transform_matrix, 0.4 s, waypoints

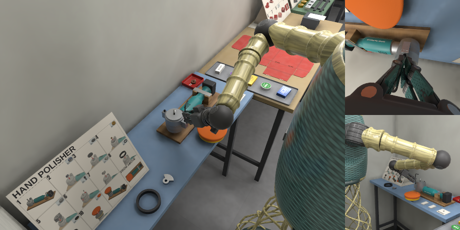R 594 -118 141, 76 -23 -61, 29 96 0, 4. Base. Camera 162 527 929, 44 -55 -71, -80 -59 -4
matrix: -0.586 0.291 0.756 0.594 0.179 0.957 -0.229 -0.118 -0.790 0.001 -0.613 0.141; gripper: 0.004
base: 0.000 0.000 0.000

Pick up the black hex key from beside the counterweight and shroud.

matrix: -0.579 0.367 0.728 0.596 0.231 0.930 -0.286 -0.117 -0.782 0.002 -0.623 0.138; gripper: 0.000
